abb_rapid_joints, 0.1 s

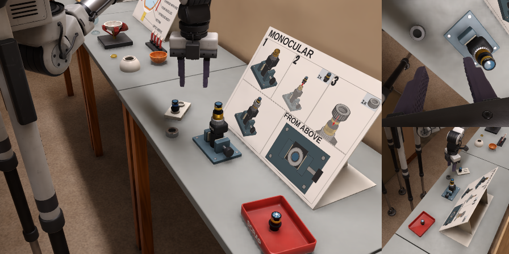R joints -23 108 73 125 66 93 31, 506 -253 181, 1 0 -100, 69 -72 1, 46. Torso joints 621. Base. Camera -81 -909 613, 56 63 -54, 75 -66 1
MoveAbsJ [-23.3,108.0,73.2,124.8,66.1,92.7,31.2], vmax, fine, tool0;
g_MoveTo 46.4;
Set_torso [621.3];
Set_base [0.0,0.0,0.0];

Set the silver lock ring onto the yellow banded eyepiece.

MoveAbsJ [-28.9,105.3,74.5,132.3,68.2,90.8,30.3], vmax, fine, tool0;
g_MoveTo 49.4;
